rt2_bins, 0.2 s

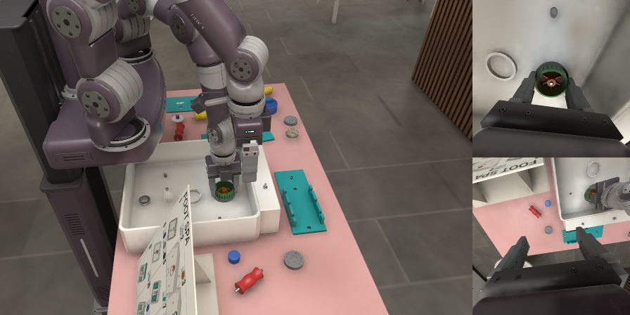R 324 -306 1114, 1 0 -100, 0 100 0, 94. L 295 -102 820, 0 0 -100, 100 8 0, 57. Base. Camera 230 -895 1637, 10 75 -66, 99 -13 0

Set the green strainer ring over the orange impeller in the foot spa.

0 128 128 128 128 128 128 0 128 128 130 128 128 128 108 128 128 128
